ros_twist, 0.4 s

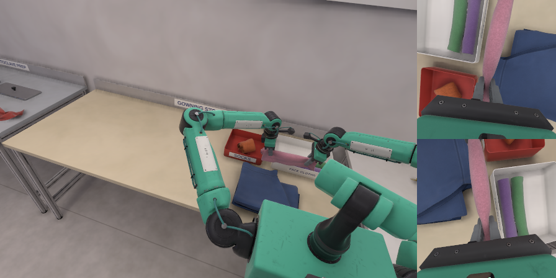R 623 -51 165, 19 22 -96, 98 -2 19, 13. L 630 129 164, 15 -21 -97, -99 1 -15, 12. Base. Camera -292 228 901, 76 20 -62, 30 -95 7

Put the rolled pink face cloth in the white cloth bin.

right_twist: {linear: {x: 0.000, y: 0.000, z: 0.000}, angular: {x: 0.00, y: 0.00, z: 0.00}}
right_gripper: {position: 0.008}
left_twist: {linear: {x: 0.000, y: 0.000, z: 0.000}, angular: {x: 0.00, y: 0.00, z: 0.00}}
left_gripper: {position: 0.008}
cmd_vel: {linear: {x: 0.011, y: -0.159}, angular: {z: -0.004}}
